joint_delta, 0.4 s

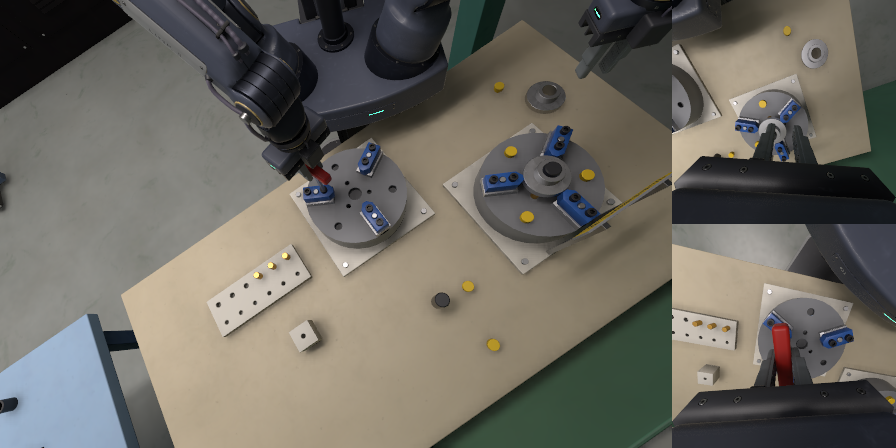R joints -21 22 7 122 -26 50 6, 337 -88 225, 0 0 -100, -67 74 1, 20. L joints 26 -4 -1 113 -20 63 -20, 303 398 292, 0 -1 -100, 0 100 -1, 24. Torso joints 589. Base. Camera 638 22 763, -31 -14 -94, 13 97 -19

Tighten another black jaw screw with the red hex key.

R459503448501519486728480 B500500500
